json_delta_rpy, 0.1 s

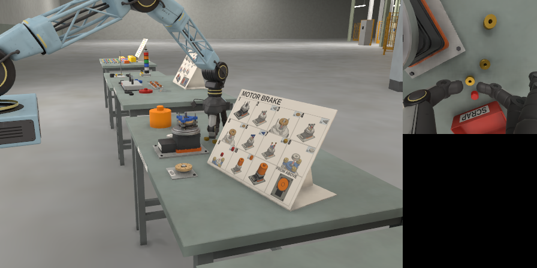R 850 214 33, 0 0 -100, 60 80 0, 26, tips 0 -26 158, 30 123 158, 0 23 160, -30 123 159. Base. Camera 186 -1097 472, 40 87 -28, 91 -42 0

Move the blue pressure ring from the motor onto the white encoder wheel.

{"arm": {"position": {"x": 0.2, "y": 0.0, "z": 5.1}, "ring": {"ring_x": 0.0, "ring_y": 1.5, "ring_z": -1.6}}}
